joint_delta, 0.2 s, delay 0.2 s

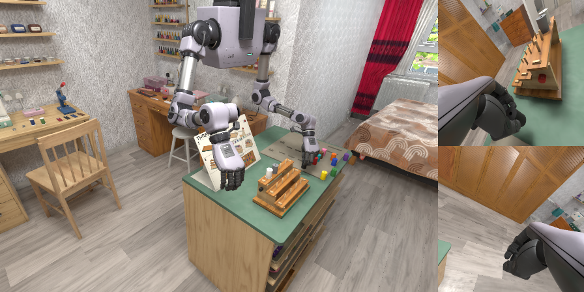R joints 11 25 104 18 -78 14, 530 -410 1058, 0 0 -100, 99 -14 0, 3, tips 15 37 125, 21 56 125, 5 55 125, -12 57 122, -30 57 109. L joints -7 1 94 25 -58 -42, 411 217 836, 0 0 -100, -82 57 0, 22, tips 15 -29 124, 22 -65 126, 5 -66 125, -12 -42 58, -28 -40 52. Torso joints 783. Base. Camera 945 -786 1510, -69 53 -49, 60 80 2

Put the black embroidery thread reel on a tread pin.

R500500500500500500501t499501499i500500500m500501501r500500500l500500500 L495500519492488513486t501497499i500504499m500502500r500501503l500501502 B500500500
